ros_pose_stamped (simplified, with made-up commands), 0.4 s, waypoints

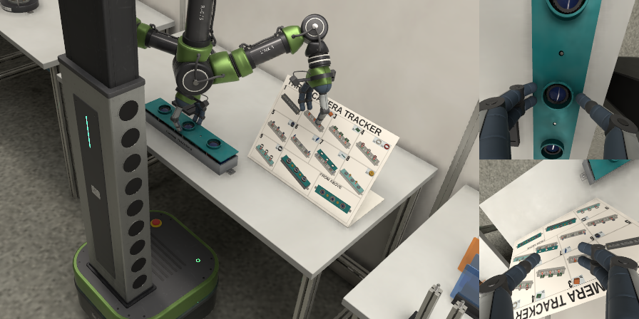R 291 -436 273, 0 0 -100, 39 92 0, 57, tips 0 -38 145, 12 37 147, -12 36 146. L 159 -48 73, 1 0 -100, -100 0 -1, 59, tips 0 34 145, 12 -41 147, -12 -41 147. Base. Camera -795 -1145 1123, 58 52 -63, 71 -70 8
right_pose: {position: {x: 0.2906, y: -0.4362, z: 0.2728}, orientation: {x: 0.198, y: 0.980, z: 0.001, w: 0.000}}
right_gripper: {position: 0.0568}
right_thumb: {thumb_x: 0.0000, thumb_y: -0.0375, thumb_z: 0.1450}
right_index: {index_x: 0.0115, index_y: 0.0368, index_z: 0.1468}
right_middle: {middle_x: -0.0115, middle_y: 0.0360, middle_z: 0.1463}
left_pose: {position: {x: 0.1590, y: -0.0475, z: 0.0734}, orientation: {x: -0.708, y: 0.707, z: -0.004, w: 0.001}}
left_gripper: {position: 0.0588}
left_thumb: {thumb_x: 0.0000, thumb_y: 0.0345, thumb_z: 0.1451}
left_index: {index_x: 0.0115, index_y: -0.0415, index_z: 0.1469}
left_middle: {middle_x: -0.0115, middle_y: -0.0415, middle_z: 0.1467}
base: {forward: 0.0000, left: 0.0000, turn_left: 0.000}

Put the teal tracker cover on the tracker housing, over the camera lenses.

right_pose: {position: {x: 0.2905, y: -0.4361, z: 0.2729}, orientation: {x: 0.198, y: 0.980, z: 0.000, w: 0.000}}
right_gripper: {position: 0.0574}
right_thumb: {thumb_x: 0.0000, thumb_y: -0.0373, thumb_z: 0.1450}
right_index: {index_x: 0.0115, index_y: 0.0373, index_z: 0.1474}
right_middle: {middle_x: -0.0115, middle_y: 0.0361, middle_z: 0.1463}
left_pose: {position: {x: 0.1588, y: -0.0483, z: 0.0599}, orientation: {x: -0.707, y: 0.707, z: -0.005, w: 0.001}}
left_gripper: {position: 0.0444}
left_thumb: {thumb_x: 0.0000, thumb_y: -0.0017, thumb_z: 0.1306}
left_index: {index_x: 0.0115, index_y: -0.0100, index_z: 0.1397}
left_middle: {middle_x: -0.0115, middle_y: -0.0099, middle_z: 0.1395}
